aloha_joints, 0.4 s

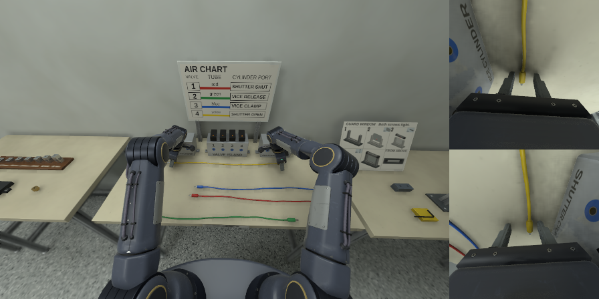R joints 8 59 15 58 -56 74 110, 634 -304 15, 1 -34 -94, 100 2 0, 56. L joints -7 60 -22 57 -23 64 97, 633 320 16, 0 35 -94, -100 0 0, 40. Torso joints 505. Base. Camera 57 2 664, 73 2 -68, 3 -100 0
[-0.126, 1.051, -0.392, 0.992, -0.407, 1.110, 1.686, 0.36, 0.142, 1.037, 0.255, 1.004, -0.974, 1.284, 1.922, 0.51, 0.505, 0.000, 0.000, 0.000]

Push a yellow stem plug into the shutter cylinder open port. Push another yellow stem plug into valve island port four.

[-0.126, 1.051, -0.392, 0.991, -0.407, 1.112, 1.686, 0.00, 0.140, 1.039, 0.255, 1.000, -0.972, 1.287, 1.920, 0.06, 0.505, 0.000, 0.000, 0.000]
